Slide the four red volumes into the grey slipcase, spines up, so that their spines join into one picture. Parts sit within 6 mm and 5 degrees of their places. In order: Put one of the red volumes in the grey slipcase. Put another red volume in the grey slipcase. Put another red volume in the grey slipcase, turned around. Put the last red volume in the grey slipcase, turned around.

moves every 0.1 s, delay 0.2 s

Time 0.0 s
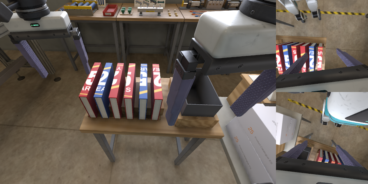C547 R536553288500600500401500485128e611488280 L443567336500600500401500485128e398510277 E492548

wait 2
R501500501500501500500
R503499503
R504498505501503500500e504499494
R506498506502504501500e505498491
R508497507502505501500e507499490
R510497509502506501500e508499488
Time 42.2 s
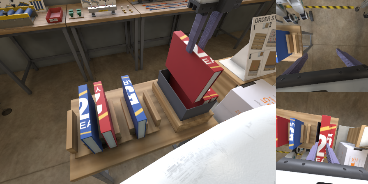C548 R551558353498600506594500533034e614511310 L373566288500600500412500452128e379516215 E472549

R500498499
R501500498
R502502496500500500500
R502503495e503510501
R502505495e504510500
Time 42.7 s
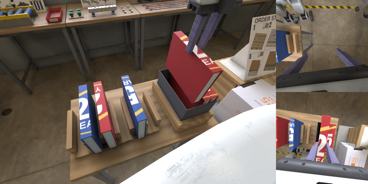C548 R552559352498600506595500533034e614512309 L373566288500600500412500452128e379516215 E472549

R502506495
R502506496
R501507498
R501512501499500500500
R500518505497500499500
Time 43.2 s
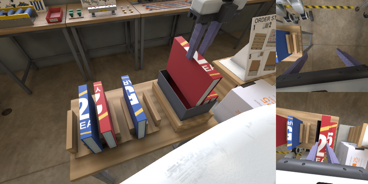C548 R553564350498600506595500532034e616516309 L373566288500600500412500452128e379516215 E472549

R500523507496500499500
R500528506496500499500
R500532504498500499500
R501533502
R501530500e501514502
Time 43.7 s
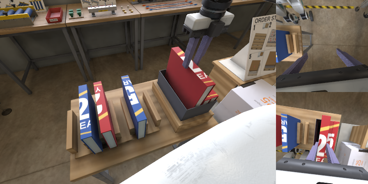C548 R553578353499600500594500533034e615519311 L373566288500600500412500452128e379516215 E472549

R500525500e501514502
R500518500e499507502
R500510500
R500504500
hold
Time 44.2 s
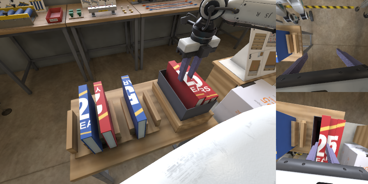C548 R553593353500600500594500533034e616525312 L373566288500600500412500452128e379516215 E472549

R501498500
hold
hold
R500500500500501499520
hold
hold
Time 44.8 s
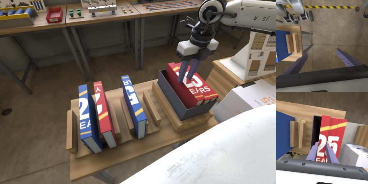C548 R553595354500600500594500533034e616525312 L373566288500600500412500452128e379516215 E472549

R501500499
R501497499
R500490499
R493481497
R483473494
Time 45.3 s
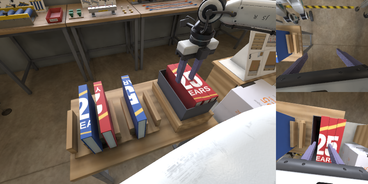C548 R553593354500600500595500532054e616524312 L373566288500600500412500452128e379516215 E472549

R469474490
R454482485
R445491481e465474522
R442497480e459475522
R442499480e456479520
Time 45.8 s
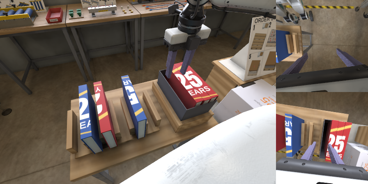C548 R534582347501600501595499532054e604514320 L373566288500600500412500452128e379516215 E472549

R442500480e453482518
R441500480e450484515
R441500480e447487512
R441500480500499501500e446490509
R441499481e445492505
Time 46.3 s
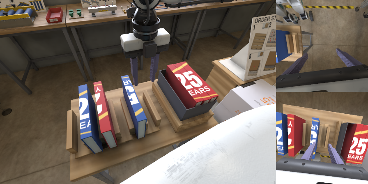C548 R502581336501600500595499532054e576504329 L373566288500600500412500452128e379516215 E472549

R442500481e446496501
R445502482e448499497
R454505485e457501496
R468508490
R482508495
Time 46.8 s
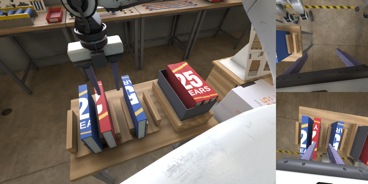C548 R473582325501600500594499533054e546502329 L373566288500600500412500452128e380516215 E472549

R493506499
R498504501
R500502501500500501500
hold
hold
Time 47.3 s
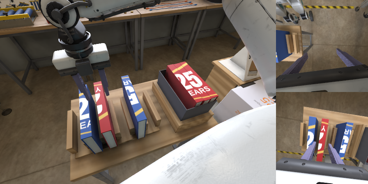C548 R468585324500600500594500533054e541504329 L373566288500600500412500452128e379516215 E472549

hold
R500506500
R500513500
R501522499
R500526500
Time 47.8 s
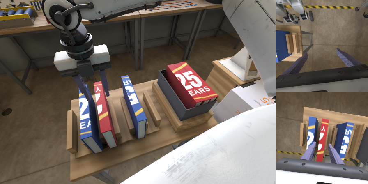C548 R468588324500600500594500533054e541505329 L373566288500600500412500452128e379516215 E472549

R500523500
R500516500
R500508500
hold
R500500500
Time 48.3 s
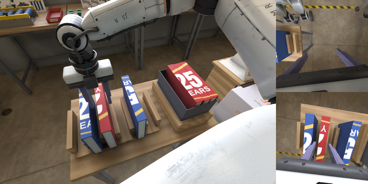C548 R468598324500600500594500533054e540510331 L373566288500600500412500452128e379516215 E472549

hold
R500500500500500500460
R500500500500500500460
R500500500500500500460
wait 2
R500500500500500500466
R500499500
R500493500
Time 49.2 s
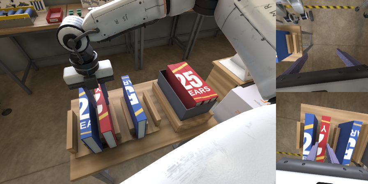C548 R468598324500600500594500533034e540510331 L373566288500600500412500452128e379516215 E472549

R500484500
R499466500
R499452500
R500440500
R502436501
R508437503e513474489
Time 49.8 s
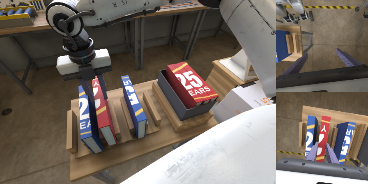C548 R468584324501600500594499533034e542502328 L373566288500600500412500452128e379516215 E472549

R517443505500499501500e519477491
R526454508500490501500e526486496
R530468510501479500500e529495500
R529480510501468500500e526502503
R525486508500461500500e523506505
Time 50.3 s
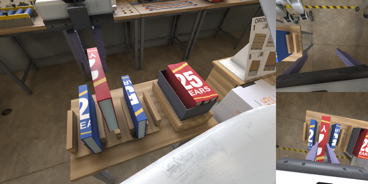C548 R477555327500600500590500543034e554493325 L373566288500600500412500452128e379516215 E472549

R524490507499459500500e522508505
R524493508500458500500e521509504
R525494508500458500500e521511504
R525495507500458500500e521511503
R525497508500458500500e521512503
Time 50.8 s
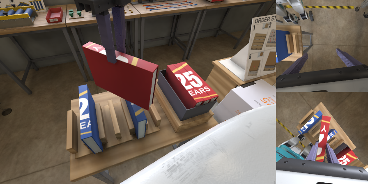C548 R491550332499600500535500594034e566498328 L373566288500600500412500452128e379516215 E472549

R525497508500458500500e520511502
R525497507500458499500e520511501
R525497507500457499500e521506497
R525497507500457500500e522503495
R525496508500458500500e522504495
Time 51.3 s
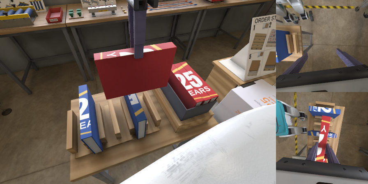C548 R505550336500600500455500589034e578504329 L373566288500600500412500452128e379516215 E472549

R525496508500458500500e521500493
R525497507500458499500e520502493
R525497507500458500500e518507495
R525497508501459500500e520504492
R526498509502460500500e521504491
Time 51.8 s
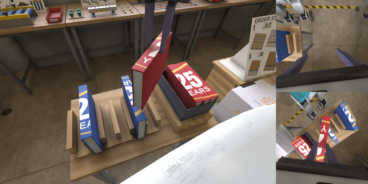C548 R519550341500600499404500528034e589507326 L373566288500600500412500452128e379516215 E472549

R529500509502464500500e522509491
R536503512502477500500e527514489
R540507514503490500500e530517486
R532510510503497500500e524514487
R520511505
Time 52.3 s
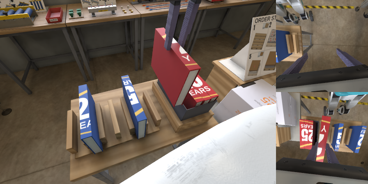C548 R536552347498600503405499468034e604514320 L373566288500600500412500452128e379516215 E472549

R508507503
R502503501
hold
R499497499
hold
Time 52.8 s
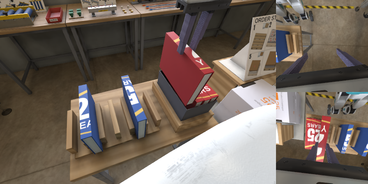C548 R543557350499600505406500467034e608517317 L373566288500600500412500452128e379516215 E472549

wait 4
R500496498
hold
hold
hold
R502498500
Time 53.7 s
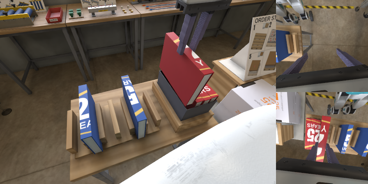C548 R543557350499600504406500467034e608517317 L373566288500600500412500452128e379516215 E472549

R504499500
R505500499
R505500498
R503502497
R502504496
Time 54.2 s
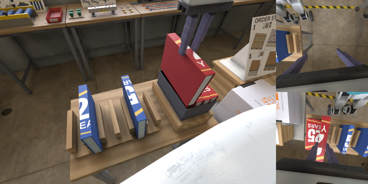C548 R545559350498600505406500467034e610518316 L373566288500600500412500452128e379516215 E472549

R502505495
R502506496
R501508497
R501510499
R500514502498501499500
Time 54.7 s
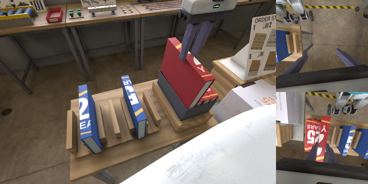C548 R546563348498600505406500467034e612521315 L373566288500600500412500452128e379516215 E472549

R498520504496501498500
R498527505495501497500
R498531505496501498500
R499534503
R500533501
